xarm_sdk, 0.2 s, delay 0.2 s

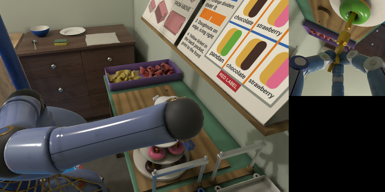R 526 -27 232, -11 78 -61, -99 -15 -1, 2, tips 0 -10 147, 6 5 144, -6 6 144. Base. Camera 515 -483 619, -8 80 -59, 99 10 0
arm.set_servo_cartesian([525.8, -27.2, 231.6, -178.6, 52.2, -80.4])
arm.set_gripper_position(11)
arm.move_thumb(0.0, -10.3, 146.6)
arm.move_index(6.1, 5.4, 144.1)
arm.move_middle(-6.2, 5.7, 143.7)
base.move(0.0, 0.0, 0.0)

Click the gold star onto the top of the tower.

arm.set_servo_cartesian([527.3, -25.8, 227.7, -178.4, 52.7, -71.3])
arm.set_gripper_position(68)
arm.move_thumb(0.5, 15.2, 129.1)
arm.move_index(-1.9, -13.6, 134.1)
arm.move_middle(-3.2, -11.4, 136.7)
